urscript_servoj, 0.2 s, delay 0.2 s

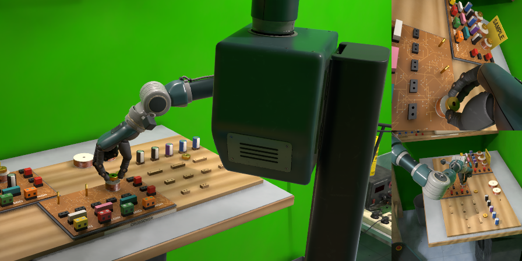R joints 21 69 -42 109 59 -43 8, 482 -262 62, -1 0 -100, 89 46 -1, 18, tips 15 30 124, 24 62 125, 6 63 125, -10 43 56, -22 41 51. Torso joints 786. Base. Camera -150 931 705, 31 -88 -36, -94 -35 4
servoj([0.3723, 1.1959, -0.7314, 1.9102, 1.0324, -0.7579, 0.1472])
rq_move(207)
set_thumb([0.015, 0.030, 0.124])
set_index([0.024, 0.062, 0.125])
set_middle([0.006, 0.063, 0.125])
set_ring([-0.010, 0.043, 0.056])
set_little([-0.022, 0.041, 0.051])
set_torso([0.786])
set_base([0.000, 0.000, 0.0000])

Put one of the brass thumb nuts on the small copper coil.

servoj([0.1908, 0.9183, -0.4962, 2.0542, 0.3444, -1.3108, 1.0253])
rq_move(247)
set_thumb([0.018, 0.043, 0.121])
set_index([0.023, 0.056, 0.123])
set_middle([0.006, 0.057, 0.123])
set_ring([-0.010, 0.044, 0.056])
set_little([-0.022, 0.042, 0.052])
set_base([0.000, 0.000, 0.0004])
